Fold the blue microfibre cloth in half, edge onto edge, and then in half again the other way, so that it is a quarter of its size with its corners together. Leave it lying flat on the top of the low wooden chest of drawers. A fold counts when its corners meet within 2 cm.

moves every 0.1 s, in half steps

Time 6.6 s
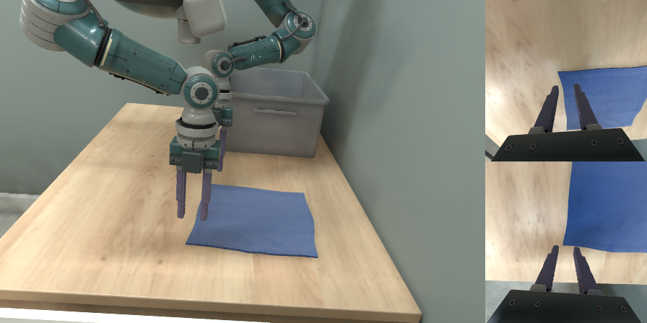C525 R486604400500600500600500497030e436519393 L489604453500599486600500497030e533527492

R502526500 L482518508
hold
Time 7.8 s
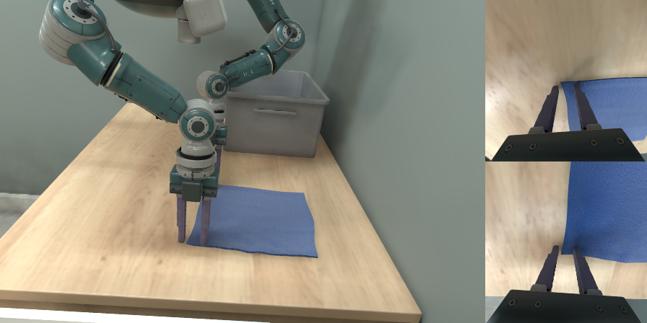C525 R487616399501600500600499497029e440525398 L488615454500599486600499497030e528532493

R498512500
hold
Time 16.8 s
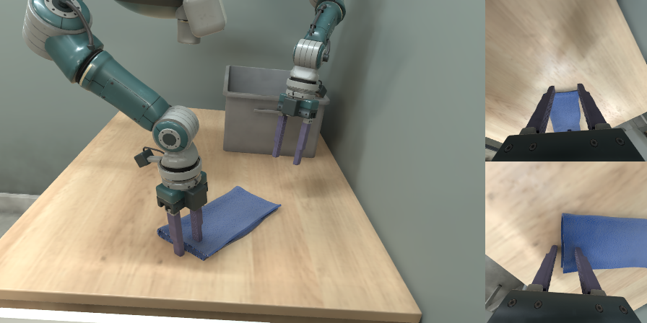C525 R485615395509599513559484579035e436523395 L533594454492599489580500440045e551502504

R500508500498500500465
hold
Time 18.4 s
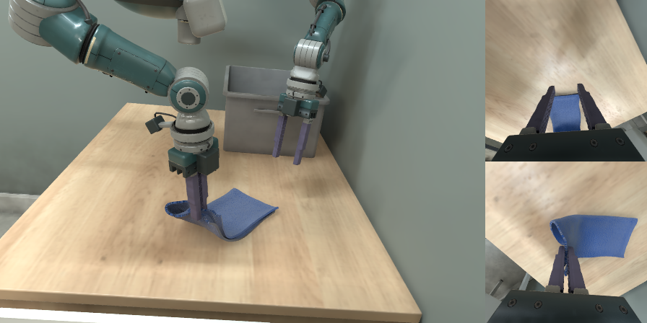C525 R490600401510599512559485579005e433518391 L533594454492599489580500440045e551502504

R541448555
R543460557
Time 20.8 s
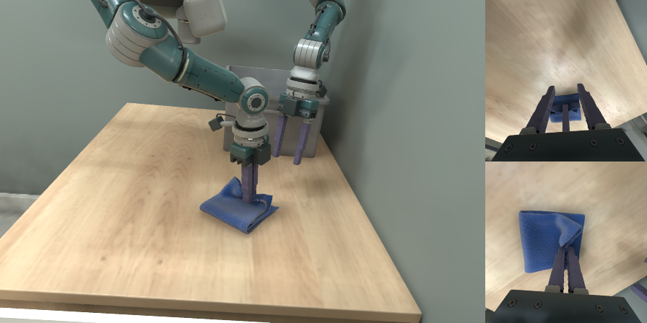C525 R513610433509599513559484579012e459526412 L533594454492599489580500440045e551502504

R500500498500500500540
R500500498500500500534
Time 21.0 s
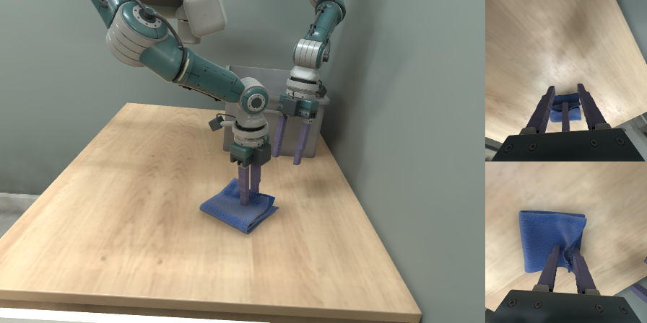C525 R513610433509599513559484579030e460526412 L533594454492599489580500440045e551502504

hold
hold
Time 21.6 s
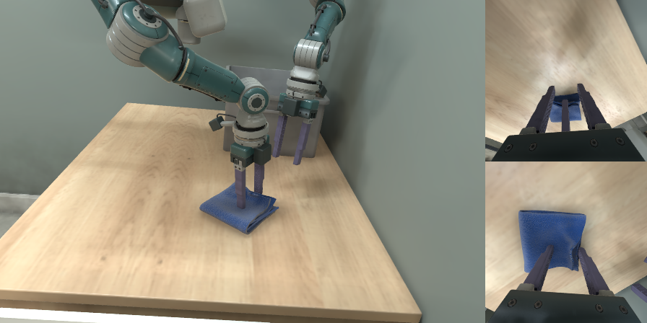C525 R513610433509599513559484579050e460526412 L533594454492599489580500440045e551502504

R502446498500500500516
R506414494
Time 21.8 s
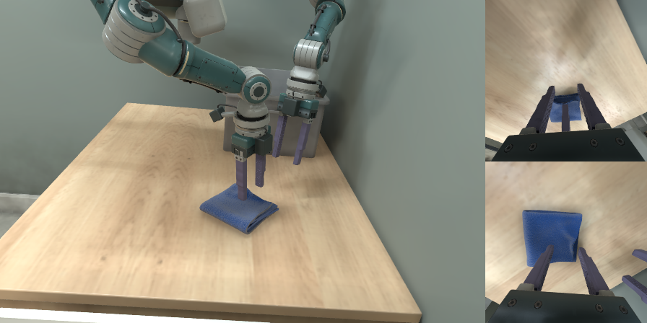C525 R514603432509599512559484579050e459524409 L533594454492599489580500440045e551502504

R508402492500500500530
R508408494
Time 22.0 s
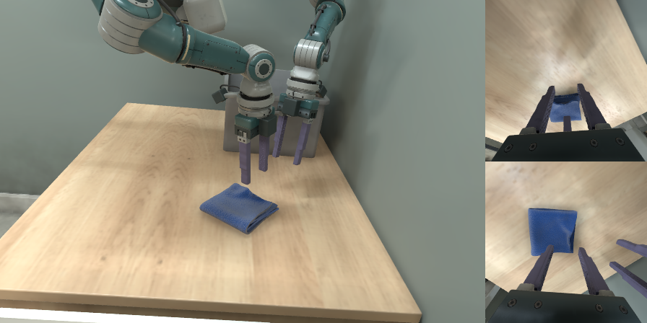C525 R515592432510599512559484579052e459520405 L533594454492599489580500440045e551502504

R506428496
R504458498
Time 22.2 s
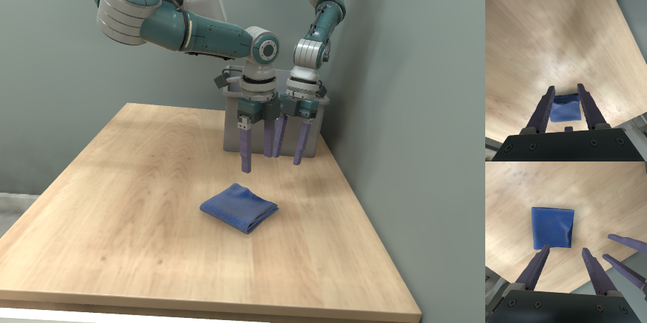C525 R515586431510599512559484579070e459517402 L533594454492599489580500440045e551502504

hold
R500498500
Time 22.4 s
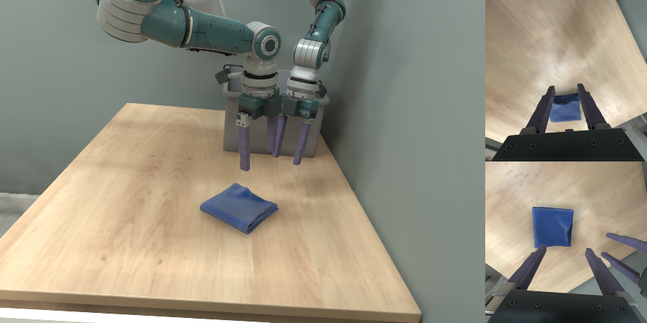C525 R515585431510599512559484579080e459516402 L533594454492599489580500440045e551502504

hold
hold
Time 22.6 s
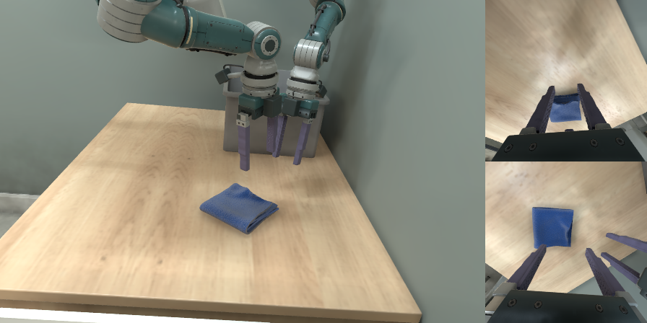C525 R515585431510599512559484579080e459516402 L533594454492599489580500440045e551502504

hold
hold
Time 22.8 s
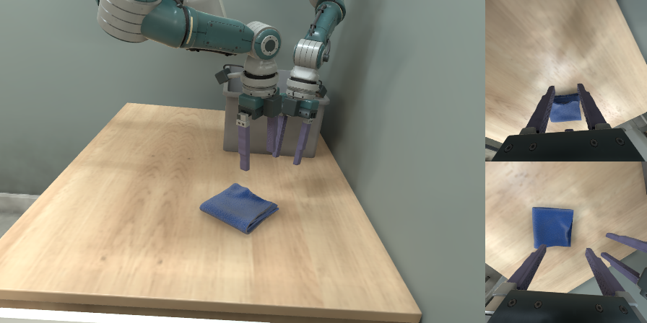C525 R515585431510599512559484579080e459516402 L533594454492599489580500440045e551502504

hold
hold
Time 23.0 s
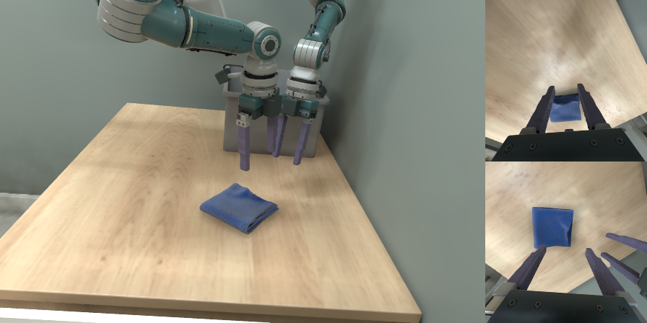C525 R515585431510599512559484579080e459516402 L533594454492599489580500440045e551502504

hold
hold
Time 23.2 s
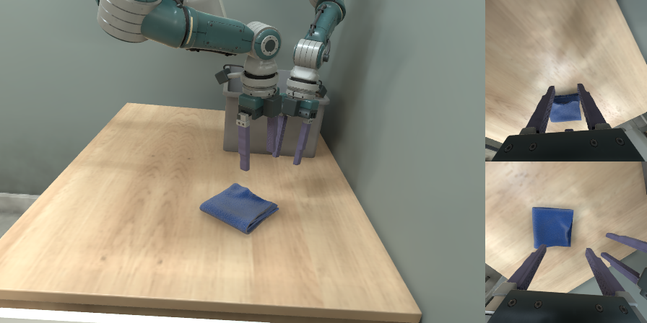C525 R515585431510599512559484579080e459516402 L533594454492599489580500440045e551502504

hold
hold
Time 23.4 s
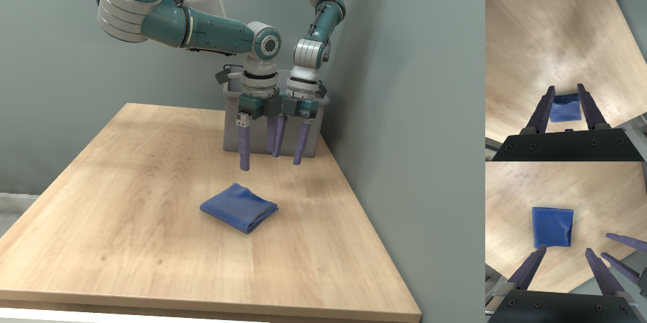C525 R515585431510599512559484579080e459516402 L533594454492599489580500440045e551502504

hold
hold
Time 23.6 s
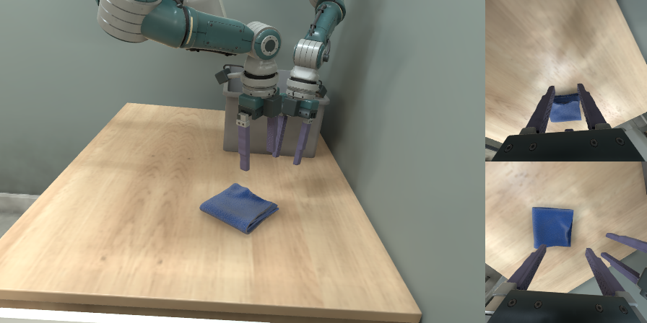C525 R515585431510599512559484579080e459516402 L533594454492599489580500440045e551502504

hold
hold
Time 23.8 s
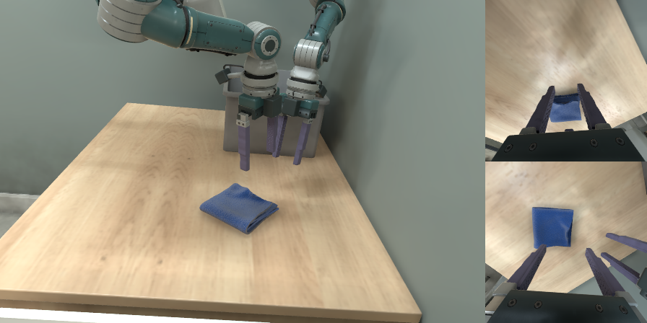C525 R515585431510599512559484579080e459516402 L533594454492599489580500440045e551502504

hold
hold
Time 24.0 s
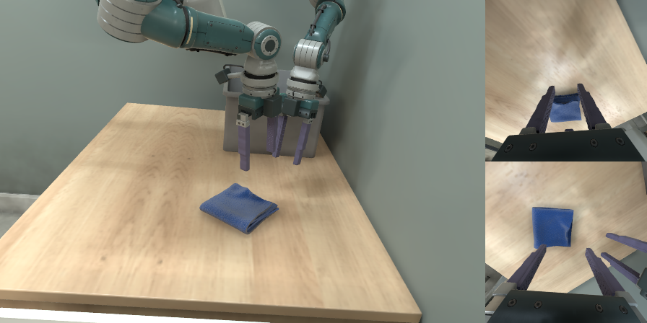C525 R515585431510599512559484579080e459516402 L533594454492599489580500440045e551502504

done
